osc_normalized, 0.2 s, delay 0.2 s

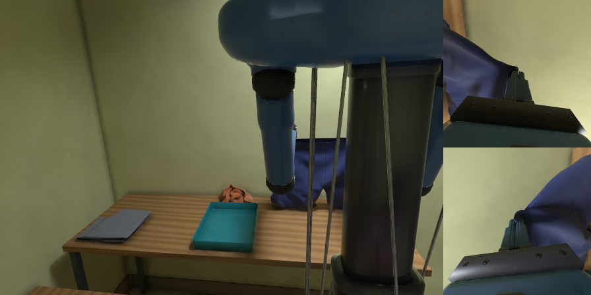R 705 -176 407, 91 0 -41, -41 0 -91, 4. L 705 168 409, 91 0 -42, 42 0 91, 1. Base. Camera -696 204 746, 95 20 -25, 19 -98 -7

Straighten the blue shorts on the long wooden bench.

[-0.151, 0.001, -0.146, 0.005, 0.049, 0.002, 0.86, -0.153, -0.001, -0.141, 0.003, 0.044, -0.002, 0.99, 0.000, 0.000, 0.000]
